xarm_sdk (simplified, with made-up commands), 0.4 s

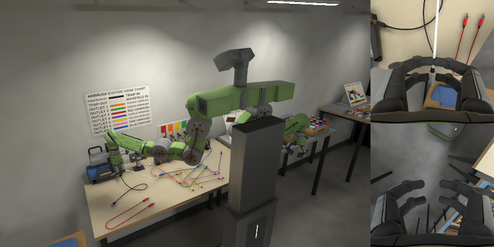R 15 -510 200, 0 0 -100, 91 41 0, 25, tips 19 -21 131, 18 21 131, -18 21 131, -18 -21 131. L 432 568 185, 0 0 -100, -97 -24 0, 0, tips 18 6 129, 18 -4 129, -18 -11 128, -18 11 129. Base. Camera -759 724 982, 81 -43 -39, -48 -88 -3
right.set_servo_cartesian([14.6, -510.4, 199.8, 179.9, 0.0, 114.3])
right.set_gripper_position(171)
right.move_thumb(18.6, -20.7, 130.8)
right.move_index(18.4, 20.8, 130.6)
right.move_middle(-18.4, 20.7, 130.8)
right.move_ring(-18.4, -20.7, 130.7)
left.set_servo_cartesian([432.1, 568.0, 185.1, -179.8, 0.0, -76.3])
left.set_gripper_position(0)
left.move_thumb(17.7, 6.2, 128.7)
left.move_index(18.4, -3.8, 128.6)
left.move_middle(-18.4, -11.2, 128.0)
left.move_ring(-18.4, 11.3, 128.6)
base.move(0.0, 0.0, 0.0)

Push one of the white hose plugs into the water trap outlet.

right.set_servo_cartesian([14.9, -510.8, 199.6, 179.8, -0.1, 114.3])
right.set_gripper_position(170)
right.move_thumb(18.5, -21.0, 130.5)
right.move_index(18.4, 20.5, 130.4)
right.move_middle(-18.4, 21.0, 131.0)
right.move_ring(-18.4, -20.1, 130.7)
left.set_servo_cartesian([384.9, 584.6, 266.4, -178.9, 2.2, -92.6])
left.move_thumb(18.2, -8.2, 117.7)
left.move_index(18.4, 19.2, 109.9)
left.move_middle(-18.4, 11.9, 112.9)
left.move_ring(-18.4, -12.6, 111.3)
